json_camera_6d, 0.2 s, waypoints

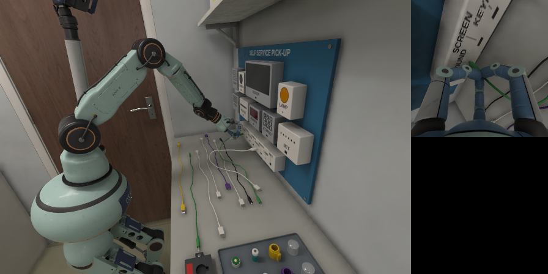R 179 -11 1020, 77 54 34, -63 74 24, 1, tips 0 -4 129, 9 5 133, -9 5 132. Base. Camera 539, -9 -90 -42
{"arm": {"position": [0.179, -0.011, 1.020], "rotation": [0.120, 0.401, -0.908, -0.629, 0.739, 0.243], "gripper": 0.001, "thumb": [0.000, -0.004, 0.129], "index": [0.009, 0.005, 0.133], "middle": [-0.009, 0.005, 0.132]}, "base": [0.000, 0.000, 0.000]}

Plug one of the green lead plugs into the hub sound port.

{"arm": {"position": [0.191, -0.010, 1.021], "rotation": [0.120, 0.401, -0.908, -0.626, 0.740, 0.244], "gripper": 0.004, "thumb": [0.000, 0.004, 0.122], "index": [-0.012, -0.007, 0.115], "middle": [0.011, -0.006, 0.115]}, "base": [0.000, 0.000, 0.000]}
